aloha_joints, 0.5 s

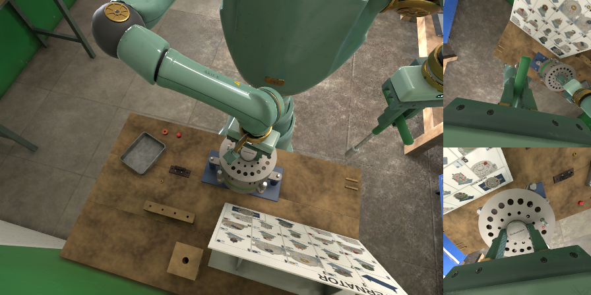R joints 99 15 -107 104 -116 88 -108, 402 -21 962, -1 0 -100, -17 -99 0, 44. L joints 145 51 -118 124 152 -102 116, 358 219 1172, 0 0 -100, 34 -94 0, 14. Torso joints 359. Base. Camera 675 -20 1574, -40 -11 -91, -28 96 0
[2.523, 0.890, -2.057, 2.169, 2.655, -1.778, 2.026, 0.13, 1.734, 0.264, -1.859, 1.808, -2.019, 1.540, -1.886, 0.40, 0.359, 0.000, 0.000, 0.000]

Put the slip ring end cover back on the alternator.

[2.524, 0.890, -2.057, 2.168, 2.656, -1.779, 2.026, 0.00, 1.734, 0.262, -1.861, 1.805, -2.020, 1.540, -1.886, 0.31, 0.360, 0.000, 0.000, 0.000]
